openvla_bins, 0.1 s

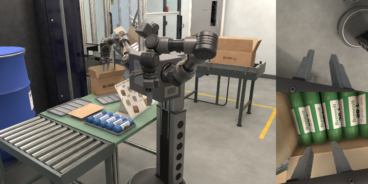R -319 -220 2417, -9 93 36, 81 -14 57, 34. L 58 48 1205, 2 95 32, 17 -32 93, 30. Base. Camera 826, -2 -95 -32

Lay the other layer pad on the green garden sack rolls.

125 126 109 122 123 132 80 128 128 128 128 128 128 70 128 128 128
